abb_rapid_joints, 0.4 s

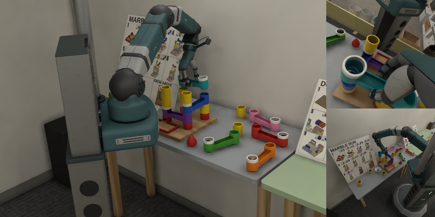R joints -58 56 61 93 -149, 375 440 183, 30 -12 -95, -83 -53 -19, 26, tips 15 25 124, 21 65 125, 4 67 126. Torso joints 605. Base. Camera -5 -1346 855, 12 91 -40, 99 -16 -6
MoveAbsJ [-57.6,55.6,60.6,92.9,-148.7], vmax, fine, tool0;
g_MoveTo 25.9;
Set_thumb [14.9,24.9,124.3];
Set_index [20.6,64.5,124.9];
Set_middle [3.9,67.0,125.7];
Set_torso [605.4];
Set_base [0.0,0.0,0.0];

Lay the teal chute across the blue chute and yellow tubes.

MoveAbsJ [-57.7,56.6,60.6,92.5,-149.2], vmax, fine, tool0;
g_MoveTo 11.0;
Set_thumb [15.1,41.0,120.3];
Set_index [20.3,54.9,122.1];
Set_middle [4.1,59.2,122.8];
Set_base [-0.1,0.0,0.0];
